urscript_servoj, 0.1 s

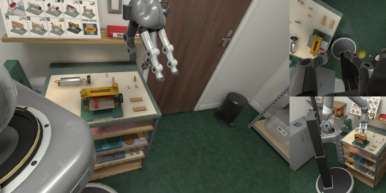R joints 15 6 15 128 -17 55 100, 451 -8 1156, -1 -1 -100, -39 -92 1, 39, tips 0 -32 176, 30 125 157, 0 30 178, -30 125 157. Torso joints 909. Base. Camera 65 -191 1374, 70 26 -66, 45 -88 13
servoj([0.2687, 0.1102, 0.2635, 2.2254, -0.2997, 0.9523, 1.7460])
rq_move(190)
set_thumb([0.000, -0.032, 0.176])
set_index([0.030, 0.125, 0.157])
set_middle([0.000, 0.030, 0.178])
set_ring([-0.030, 0.125, 0.157])
set_torso([0.909])
set_base([0.000, 0.000, 0.0000])

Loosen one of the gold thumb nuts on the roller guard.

servoj([0.1794, 0.1630, 0.2647, 2.1896, -0.3020, 0.9228, 2.1484])
set_thumb([0.000, -0.033, 0.176])
set_index([0.030, 0.125, 0.156])
set_middle([0.000, 0.029, 0.178])
set_ring([-0.030, 0.125, 0.156])
set_base([0.000, 0.000, -0.0001])
